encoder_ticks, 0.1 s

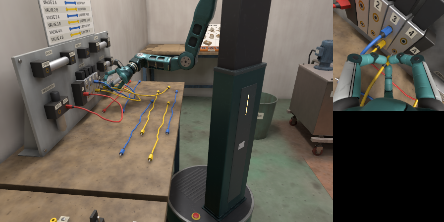R joints -32 10 84 70 -79 32, 397 407 916, 34 80 -49, 90 -43 -8, 11, tips 0 -14 137, 8 5 140, -16 9 138. Torso joints 735. Base. Camera -690 864 1290, 71 -56 -42, -62 -78 -2
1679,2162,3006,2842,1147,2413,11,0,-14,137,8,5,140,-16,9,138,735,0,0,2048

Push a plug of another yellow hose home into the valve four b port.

1676,2168,2996,2841,1151,2409,0,0,-8,133,7,4,140,-11,6,134,735,0,0,2048
